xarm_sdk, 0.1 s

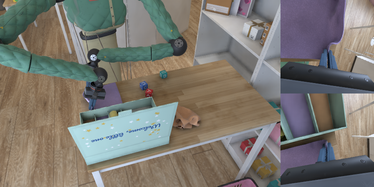R 567 -267 49, 9 -42 -90, -14 -90 41, 4. L 382 -235 48, 16 -42 -89, -14 -90 40, 4. Base. Camera 1492 -335 962, -67 28 -68, 42 91 -4
right.set_servo_cartesian([567.1, -266.8, 48.9, 155.6, -8.2, -5.2])
right.set_gripper_position(27)
left.set_servo_cartesian([382.5, -235.5, 48.1, 155.7, -12.0, -3.4])
left.set_gripper_position(34)
base.move(0.0, 0.0, 0.0)

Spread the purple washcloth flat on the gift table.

right.set_servo_cartesian([568.4, -258.2, 47.6, 146.8, -7.4, -4.0])
right.set_gripper_position(40)
left.set_servo_cartesian([381.9, -227.7, 47.0, 146.5, -10.6, -1.6])
left.set_gripper_position(0)
